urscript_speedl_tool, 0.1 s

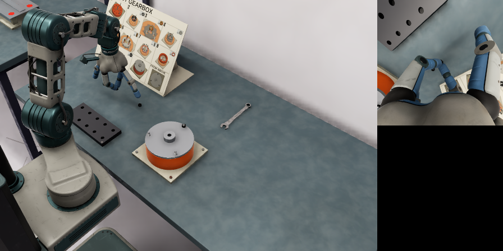R -271 1010 1183, 0 100 1, 53 -1 85, 0, tips 0 -7 156, 102 0 154, 0 8 156, -102 0 153. Base. Camera 1966, 0 72 69, 100 0 0

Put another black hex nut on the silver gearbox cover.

speedl(in_tool([-0.230, -0.122, -0.038, -0.01, 0.01, 0.04]), a=5)
rq_move(255)
set_thumb([0.000, 0.000, 0.000])
set_index([-0.013, 0.000, 0.009])
set_middle([0.000, -0.010, -0.010])
set_ring([0.009, 0.000, 0.003])
set_base([0.000, 0.000, 0.00])
